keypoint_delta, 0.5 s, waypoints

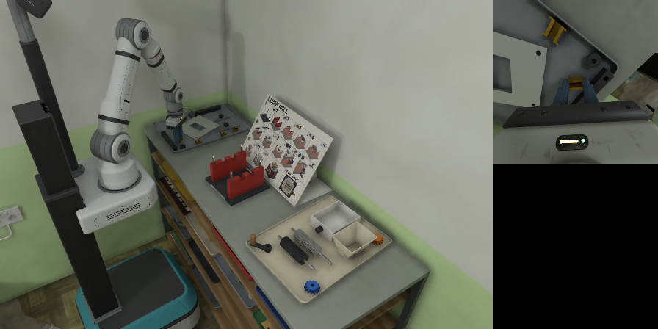R -324 984 1533, 0 100 0, -33 0 -94, 26. Base. Camera 1018, 0 60 80, 100 0 0

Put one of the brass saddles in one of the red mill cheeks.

R503440497492501475509501523 B500500500
